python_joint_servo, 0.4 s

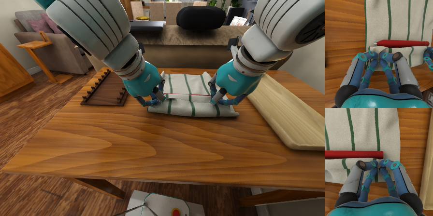R joints 91 38 -106 115 -125 61 58, 430 -105 36, 36 4 -93, -58 -77 -25, 11, tips 0 -12 123, 12 0 124, 0 13 123, -14 0 123. L joints 91 39 -112 121 -144 50 92, 403 74 33, 39 -28 -88, 72 -51 48, 12, tips 0 13 123, 12 0 123, 0 -12 123, -11 0 124. Torso joints 388. Base. Head 10 45. Camera 158 14 241, 70 12 -71, 17 -98 0
right.servo_j([1.582, 0.664, -1.847, 2.001, -2.180, 1.067, 1.007])
right.gripper.move(0.011)
right.move_thumb(0.000, -0.012, 0.123)
right.move_index(0.012, 0.000, 0.124)
right.move_middle(0.000, 0.013, 0.123)
right.move_ring(-0.014, 0.000, 0.123)
left.servo_j([1.593, 0.676, -1.952, 2.119, -2.508, 0.881, 1.607])
left.gripper.move(0.012)
left.move_thumb(0.000, 0.013, 0.123)
left.move_index(0.012, 0.000, 0.123)
left.move_middle(0.000, -0.012, 0.123)
left.move_ring(-0.011, 0.000, 0.124)
torso.move(0.388)
base.move(0.000, 0.000, 0.000)
head.move(0.175, 0.784)

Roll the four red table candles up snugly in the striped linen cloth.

right.servo_j([1.596, 0.668, -1.839, 1.965, -2.070, 1.042, 0.923])
right.gripper.move(0.000)
right.move_thumb(0.000, -0.004, 0.123)
right.move_index(0.003, 0.000, 0.124)
right.move_middle(0.000, 0.005, 0.123)
right.move_ring(-0.007, 0.000, 0.123)
left.servo_j([1.635, 0.680, -1.967, 2.085, -2.384, 0.794, 1.529])
left.gripper.move(0.000)
left.move_thumb(0.000, 0.005, 0.123)
left.move_index(0.004, 0.000, 0.123)
left.move_middle(0.000, -0.004, 0.124)
left.move_ring(-0.004, 0.000, 0.123)
